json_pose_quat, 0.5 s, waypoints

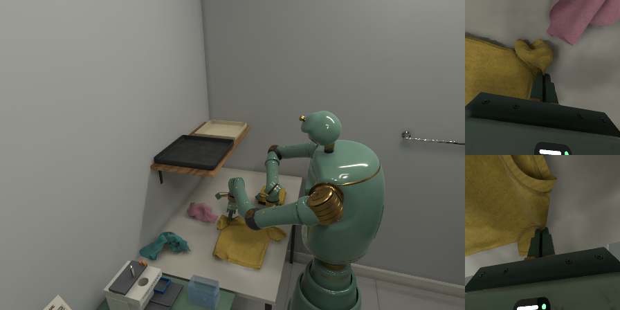R 314 -61 38, 1 3 -100, -13 -99 -4, 3. L 535 -53 38, 19 5 -98, 19 -98 -2, 3. Base. Camera 102 1119 1010, 29 -85 -43, -95 -31 -3
{"right": {"position": [0.314, -0.061, 0.038], "rotation": [0.018, -0.998, 0.063, -0.006], "gripper": 0.003}, "left": {"position": [0.535, -0.053, 0.038], "rotation": [0.017, -0.991, -0.093, -0.099], "gripper": 0.003}, "base": [0.000, 0.000, 0.000]}

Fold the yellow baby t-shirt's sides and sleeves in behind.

{"right": {"position": [0.313, -0.048, 0.074], "rotation": [0.005, -1.000, 0.026, -0.012], "gripper": 0.004}, "left": {"position": [0.532, -0.031, 0.074], "rotation": [-0.006, -0.988, -0.103, -0.114], "gripper": 0.000}}
